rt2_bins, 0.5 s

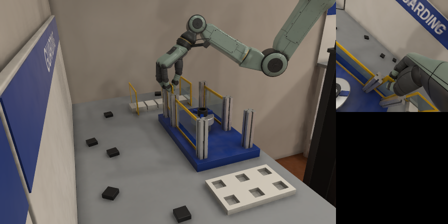R 664 -118 190, 3 -1 -100, 97 23 3, 0, tips 20 46 148, 27 65 150, 5 63 150, -16 60 146. Base. Camera 900 873 532, -20 -89 -41, -97 23 -4

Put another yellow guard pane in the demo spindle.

0 128 128 121 128 128 128 255 128 128 128 128 128 128 128 128 128 128 128 128 128 128 128
